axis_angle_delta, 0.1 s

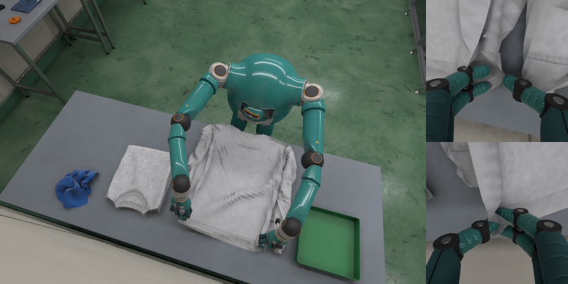R 751 -214 87, 34 0 -94, -1 100 0, 0, tips 0 -5 142, 12 8 145, -12 8 144. L 753 203 18, 26 -17 -95, -1 98 -18, 16, tips 0 15 142, 12 -17 145, -12 -18 145. Base. Camera 922 -17 1218, -45 -13 -88, -29 96 1

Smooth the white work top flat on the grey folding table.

right position: 0.0 0.0 0.1; thumb: 0.0 1.8 -1.1; index: 0.0 -1.5 -0.7; middle: 0.0 -1.5 -0.8
left position: 0.0 -0.2 -0.1; gripper: 0.0; thumb: 0.0 -1.8 -0.8; index: 0.0 1.6 -0.6; middle: 0.0 1.5 -0.5
base: 0.0 0.0 0.0
